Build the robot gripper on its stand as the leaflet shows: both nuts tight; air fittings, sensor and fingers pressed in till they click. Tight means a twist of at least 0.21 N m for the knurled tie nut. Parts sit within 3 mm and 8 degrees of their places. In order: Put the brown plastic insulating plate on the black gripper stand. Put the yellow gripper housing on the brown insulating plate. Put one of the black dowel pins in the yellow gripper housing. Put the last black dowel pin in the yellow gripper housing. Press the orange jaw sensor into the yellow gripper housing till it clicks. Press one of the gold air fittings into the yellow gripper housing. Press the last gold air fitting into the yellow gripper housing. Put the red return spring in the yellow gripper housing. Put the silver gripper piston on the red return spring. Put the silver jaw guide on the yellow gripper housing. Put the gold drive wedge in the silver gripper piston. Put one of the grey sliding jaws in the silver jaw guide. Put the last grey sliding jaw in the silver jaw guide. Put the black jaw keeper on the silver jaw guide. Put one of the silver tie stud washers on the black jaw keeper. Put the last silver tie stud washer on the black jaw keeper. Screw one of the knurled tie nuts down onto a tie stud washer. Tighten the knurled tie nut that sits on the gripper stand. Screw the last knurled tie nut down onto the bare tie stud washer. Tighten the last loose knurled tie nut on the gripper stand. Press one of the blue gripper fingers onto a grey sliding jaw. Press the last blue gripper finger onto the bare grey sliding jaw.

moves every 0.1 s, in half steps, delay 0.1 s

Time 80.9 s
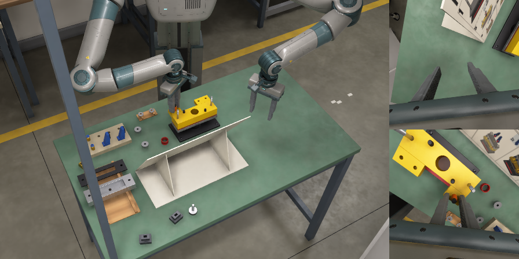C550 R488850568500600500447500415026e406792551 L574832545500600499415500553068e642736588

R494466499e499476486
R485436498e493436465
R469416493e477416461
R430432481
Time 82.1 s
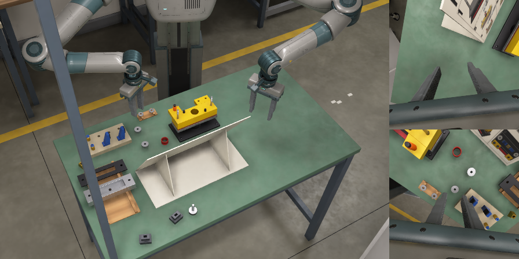C550 R448843556500600500448500415036e364770565 L574832545500600500415500553068e642736588

R348532458e406450600
R348538458e424456592
R351546460e440464581
R364552463e456476567
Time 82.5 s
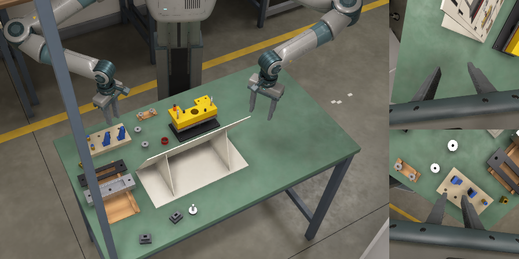C550 R423849549501600501447501415036e347762581 L574831545500600499415500553068e642735588

R381554469e468482550
R409546476
R438532484
R466518491
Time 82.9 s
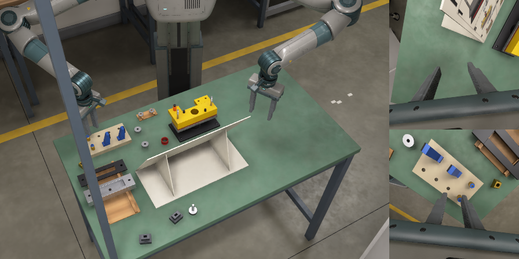C550 R404857544501600501447501415036e340758591 L574831545500600500415500553068e642736588

hold
hold
hold
hold
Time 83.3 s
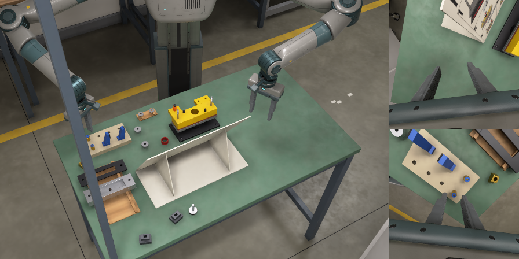C550 R398860542500600501447501415036e339758593 L574832545500600500415500553068e642736588

hold
hold
R503498502
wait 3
R502506501
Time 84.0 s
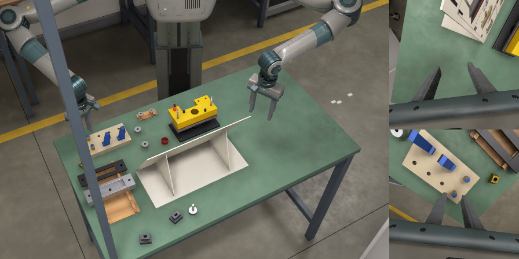C550 R398860542500600500447501415036e340758592 L574832545500600500415500553068e642736588

R503514502
R503526502499500502500
R502534501
R502536501
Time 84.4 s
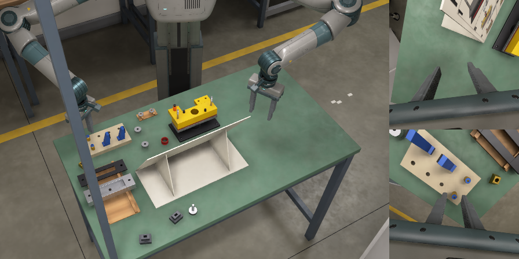C550 R398863542500600500447500415036e340759592 L574831545500600500415500553068e642736588

R501532503
R501522503
R501514503
hold
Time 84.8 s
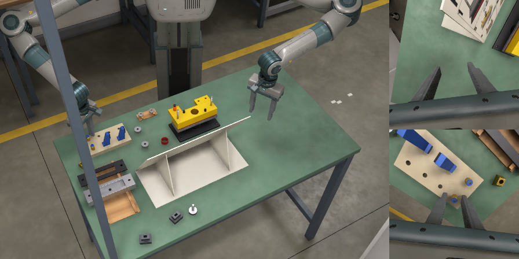C550 R399868542499600500447500415036e341762591 L574832545500600500415500553068e642736588

hold
hold
R502498501498500499464
hold
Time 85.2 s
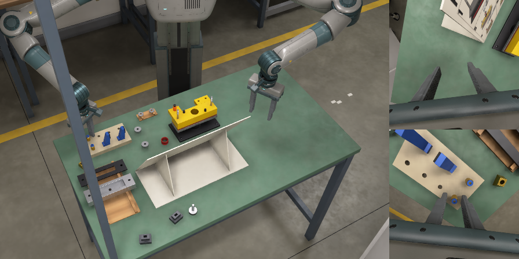C550 R399869542500600500447500415036e342762591 L574832545500600500415500553068e642736588

R499498502
hold
hold
hold
R501482503
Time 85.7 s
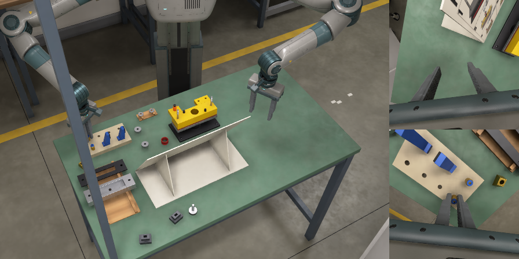C550 R398869542500600499447500415014e341762591 L574832545500600500415500553068e642736588

R501464503
R502432501
R502410501
R502412501
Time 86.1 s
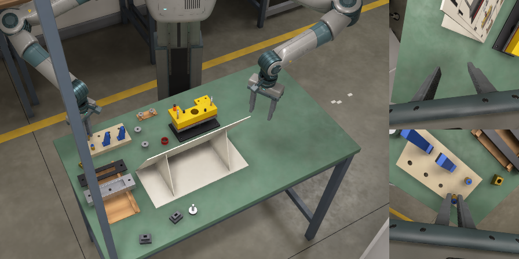C550 R398865542500600499447499415014e340760592 L574832545500600500415500553068e642736588

R501430503
R501458503
hold
hold
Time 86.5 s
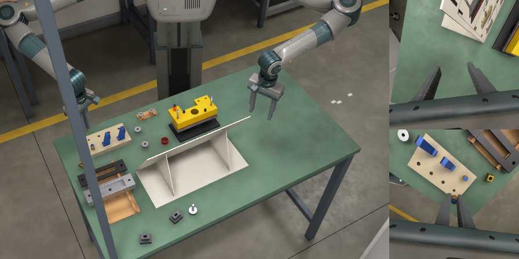C550 R399853542500600499447499415014e338755594 L574831545500600500415500553068e642736588

hold
hold
R515494506
R532490512
R567484524e518510466
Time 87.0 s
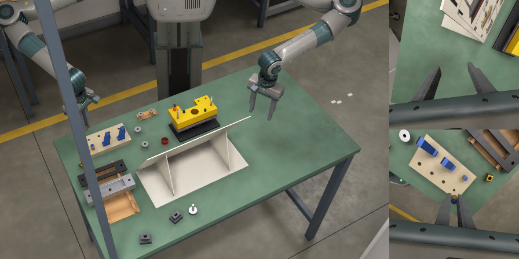C550 R399852542500600500447500415014e338755594 L574832545500600500415500553068e642736588

R598480535
R627474545
R641470552502498501500
R649468554
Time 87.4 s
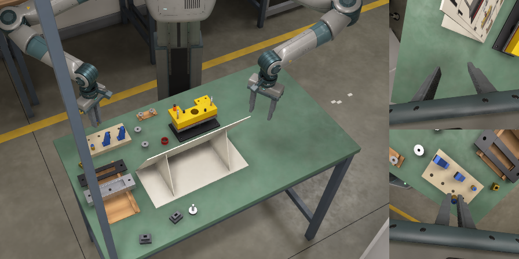C550 R413849546500600499447499415014e342758588 L574831545500600500415500553068e642736588

R654468555e590552396
R654468555e604552392
R653468556e619552390
R653468556e636554393
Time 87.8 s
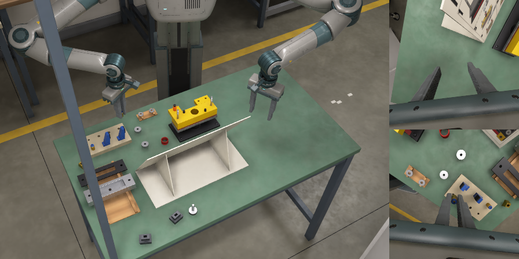C550 R437844555499600500447499415014e355766572 L574832545500600500415500553068e642736588

R652468558e650552396
R654468557e665548403
R653468556
R653474556e684530421
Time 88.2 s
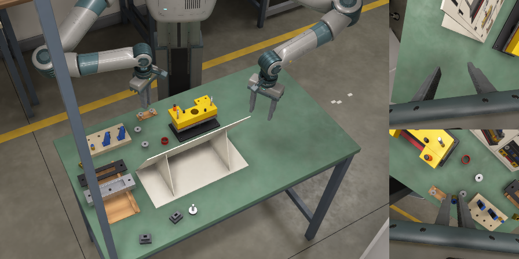C550 R463839564499600500447500415014e379775554 L574832545500600500415500553068e642736588

R653486556e689510429
R650510557e683516451
R645534554e671534479
R635548550e651548501
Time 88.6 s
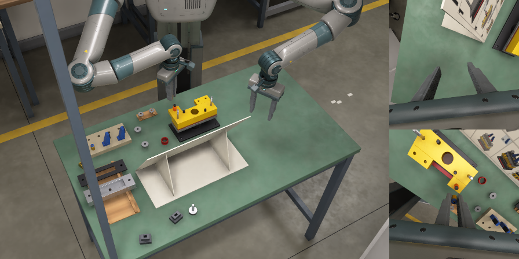C550 R485836572499600500447499415014e411779542 L574832545500600500415500553068e642736588

R621550547e632548513
R594540538
R565530527
R536516514
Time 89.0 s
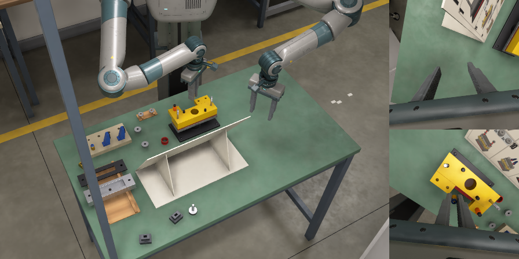C550 R507844580498600500447499415014e435786543 L575832545500600500415500553068e642735588

hold
hold
hold
hold
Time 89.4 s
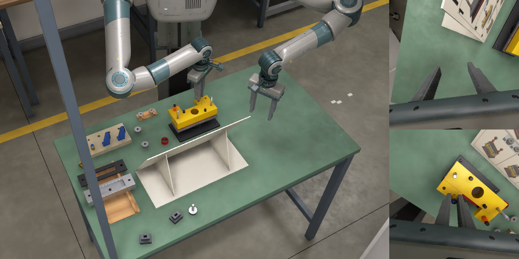C550 R514847582499600500447500415014e439788544 L574832545500600500415500553068e642735588

hold
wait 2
R495500501
hold
hold
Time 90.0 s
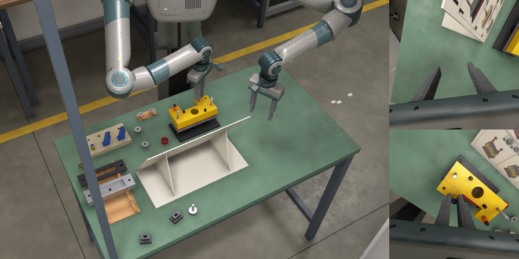C550 R514847582499600500447500415014e439788544 L575832545500600500415500553068e642735588

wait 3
R499498502499498497500
R499500502
R499502502
R498506503
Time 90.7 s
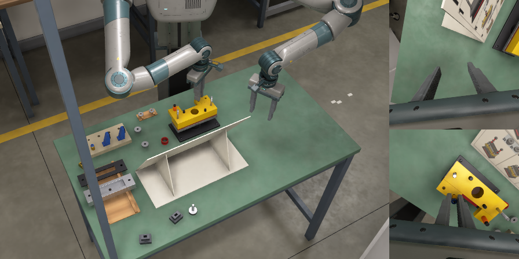C550 R514847582500600500448500415014e438788544 L575832545500600500415500553068e642735588

R498508503
R498512503
R497514501
R497514501
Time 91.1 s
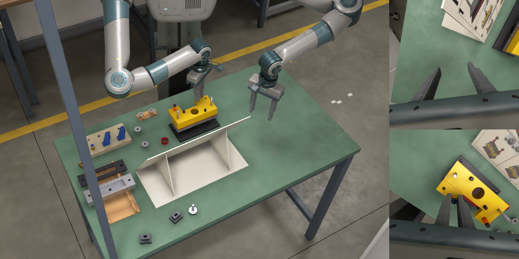C550 R514848582501600500448500414014e438789545 L575832545500600500415500553068e642735588

R499514502
R499512502
R499510502
hold
